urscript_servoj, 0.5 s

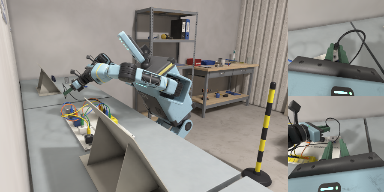R joints 146 66 -86 132 -111 69 58, 526 -230 1092, 81 21 -55, 26 -97 0, 24. L joints 145 -1 -108 75 -112 45 65, 665 -139 1015, 71 -39 -59, -50 -87 -1, 16. Torso joints 328. Base. Camera 892 1227 1354, -50 -82 -27, -86 52 1
servoj([2.5530, 1.1466, -1.4973, 2.2984, -1.9445, 1.2042, 1.0174]) # right
rq_move(200) # right
servoj([2.5278, -0.0118, -1.8798, 1.3130, -1.9518, 0.7840, 1.1267]) # left
rq_move(219) # left
set_torso([0.328])
set_base([0.000, 0.000, 0.0000])

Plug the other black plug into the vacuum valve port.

servoj([2.5536, 1.1473, -1.4966, 2.2985, -1.9437, 1.2042, 1.0169]) # right
servoj([2.4636, -0.0174, -1.9433, 1.3576, -2.1535, 0.7361, 1.3262]) # left
rq_move(255) # left
